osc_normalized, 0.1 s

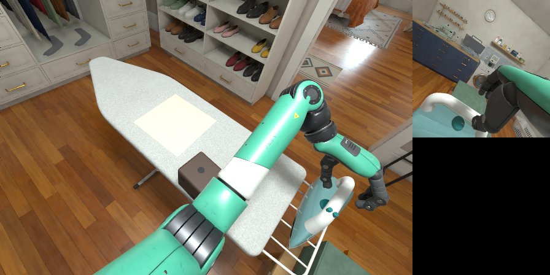R 714 -199 1051, -4 -41 -91, -8 -91 41, 55, tips 21 20 153, 30 96 155, 6 96 154. Camera 312 -24 1477, 51 34 -79, 66 -75 11

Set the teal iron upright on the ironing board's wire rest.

[0.018, 0.012, -0.016, -0.002, 0.000, -0.014, 0.05, 0.000, 0.000, 0.000, 0.000, 0.000, 0.000, 0.000, 0.000, 0.000]
